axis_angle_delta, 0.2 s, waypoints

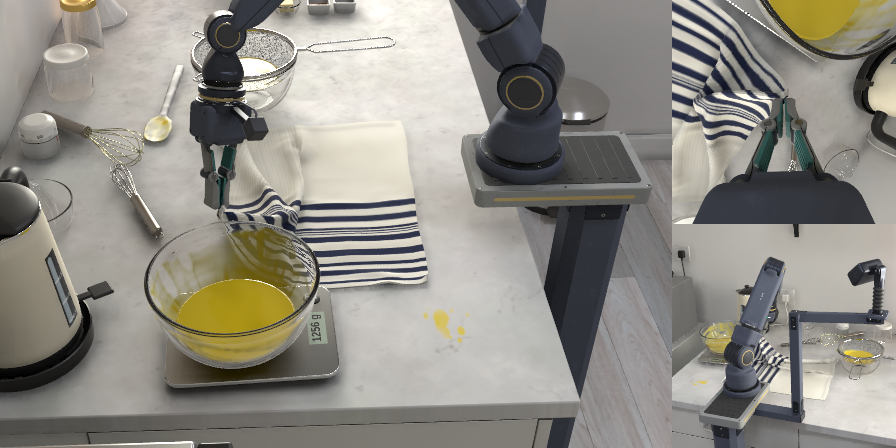R 558 105 111, 10 32 -94, 81 53 26, 2. Camera 441 1156 879, -4 -79 -62, -100 4 0

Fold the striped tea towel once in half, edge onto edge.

position: 2.1 1.3 -2.1; rotation: 0.44 -0.61 0.66 9.2; gripper: 0.0
